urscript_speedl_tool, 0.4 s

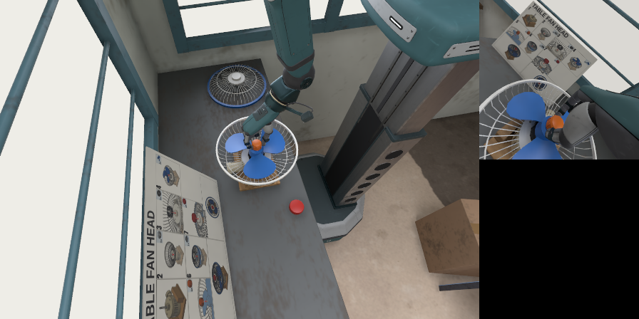R 29 617 416, 2 100 -6, -95 0 -32, 13, tips 16 27 124, 16 64 126, 7 45 63. Camera 779, -3 86 51, 100 3 0

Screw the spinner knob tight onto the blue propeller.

speedl(in_tool([-0.001, -0.002, 0.001, -0.11, 0.48, 0.65]), a=5)
rq_move(255)
set_thumb([0.000, 0.000, 0.000])
set_index([0.000, 0.000, 0.000])
set_middle([0.000, 0.000, 0.000])
